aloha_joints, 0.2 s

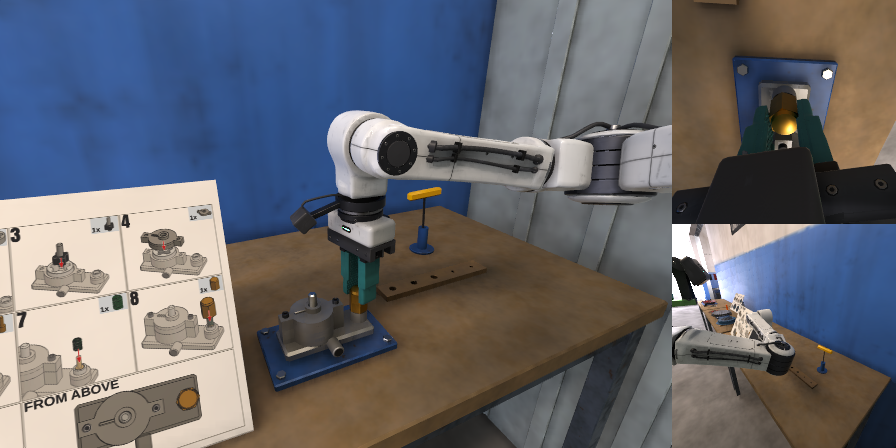R joints 28 71 -90 120 74 -99 161, 757 197 82, 0 0 -100, -94 -33 0, 26. Torso joints 419. Base. Camera 354 363 364, 88 -29 -37, -31 -95 -2
[0.484, 1.246, -1.563, 2.086, 1.291, -1.735, 2.810, 0.28, 0.419, 0.000, 0.000, 0.000]

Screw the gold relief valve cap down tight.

[0.480, 1.247, -1.561, 2.084, 1.293, -1.736, 2.810, 0.40, 0.420, 0.000, 0.000, 0.000]
